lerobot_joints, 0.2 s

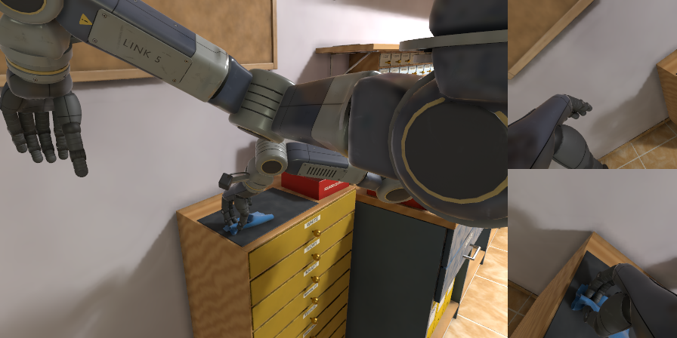R joints -3 48 -51 71 6 -81 54, 581 30 17, 1 0 -100, 100 -6 1, 11, tips 16 37 121, 23 64 124, 6 63 123, -10 41 59, -21 41 53. L joints -12 90 60 86 -52 -105 -59, 540 371 285, 0 0 -100, -100 0 0, 96, tips 15 12 123, 21 -106 124, 4 -106 125, -13 -107 122, -28 -104 102. Torso joints 597. Camera 52 466 404, 68 -65 -33, -70 -71 -4
{"right_j1.pos": -3.0, "right_j2.pos": 48.0, "right_j3.pos": -51.4, "right_j4.pos": 71.3, "right_j5.pos": 6.0, "right_j6.pos": -81.0, "right_j7.pos": 54.5, "right_grip.pos": 11, "right_thumb_x.pos": 16.1, "right_thumb_y.pos": 37.5, "right_thumb_z.pos": 121.5, "right_index_x.pos": 23.2, "right_index_y.pos": 63.6, "right_index_z.pos": 123.8, "right_middle_x.pos": 5.9, "right_middle_y.pos": 63.1, "right_middle_z.pos": 123.2, "right_ring_x.pos": -9.6, "right_ring_y.pos": 40.6, "right_ring_z.pos": 58.6, "right_little_x.pos": -21.2, "right_little_y.pos": 40.7, "right_little_z.pos": 53.0, "left_j1.pos": -12.1, "left_j2.pos": 90.3, "left_j3.pos": 59.9, "left_j4.pos": 86.2, "left_j5.pos": -51.5, "left_j6.pos": -104.6, "left_j7.pos": -59.3, "left_grip.pos": 100, "left_thumb_x.pos": 15.1, "left_thumb_y.pos": 12.0, "left_thumb_z.pos": 123.1, "left_index_x.pos": 21.1, "left_index_y.pos": -105.7, "left_index_z.pos": 124.2, "left_middle_x.pos": 4.0, "left_middle_y.pos": -106.2, "left_middle_z.pos": 125.3, "left_ring_x.pos": -12.5, "left_ring_y.pos": -106.9, "left_ring_z.pos": 121.5, "left_little_x.pos": -28.1, "left_little_y.pos": -104.4, "left_little_z.pos": 102.2, "t1.pos": 596.8}

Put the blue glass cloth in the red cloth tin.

{"right_j1.pos": -3.1, "right_j2.pos": 48.4, "right_j3.pos": -51.2, "right_j4.pos": 70.6, "right_j5.pos": 6.3, "right_j6.pos": -80.8, "right_j7.pos": 54.2, "right_grip.pos": 7, "right_thumb_x.pos": 16.0, "right_thumb_y.pos": 39.2, "right_thumb_z.pos": 120.9, "right_index_x.pos": 23.2, "right_index_y.pos": 60.6, "right_index_z.pos": 123.5, "right_middle_x.pos": 5.9, "right_middle_y.pos": 61.7, "right_middle_z.pos": 122.7, "right_ring_x.pos": -9.6, "right_ring_y.pos": 41.6, "right_ring_z.pos": 56.9, "right_little_x.pos": -21.0, "right_little_y.pos": 41.5, "right_little_z.pos": 51.3, "left_j1.pos": -12.1, "left_j2.pos": 90.3, "left_j3.pos": 59.9, "left_j4.pos": 86.2, "left_j5.pos": -51.5, "left_j6.pos": -104.7, "left_j7.pos": -59.3, "left_grip.pos": 100, "left_thumb_x.pos": 15.1, "left_thumb_y.pos": 12.0, "left_thumb_z.pos": 123.1, "left_index_x.pos": 21.1, "left_index_y.pos": -105.7, "left_index_z.pos": 124.2, "left_middle_x.pos": 4.0, "left_middle_y.pos": -106.2, "left_middle_z.pos": 125.3, "left_ring_x.pos": -12.5, "left_ring_y.pos": -106.9, "left_ring_z.pos": 121.5, "left_little_x.pos": -28.1, "left_little_y.pos": -104.4, "left_little_z.pos": 102.2, "t1.pos": 596.7}
